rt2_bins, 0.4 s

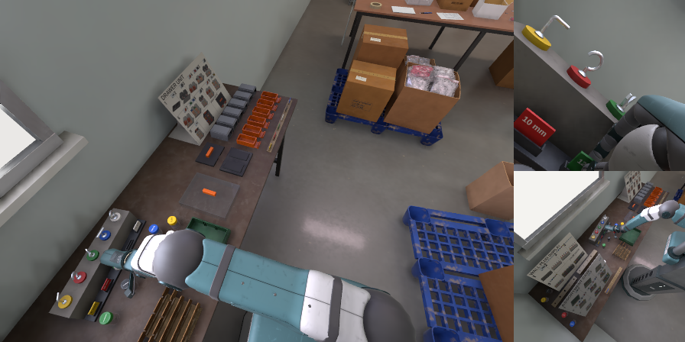R 104 723 47, 3 37 -93, 8 93 37, 0, tips 15 40 124, 16 55 126, 6 44 67. Base. Camera 11 189 910, 56 12 -82, 21 -98 0

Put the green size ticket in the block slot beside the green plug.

0 128 128 128 128 128 128 239 128 120 128 127 136 128 128 128 130 128 128 128
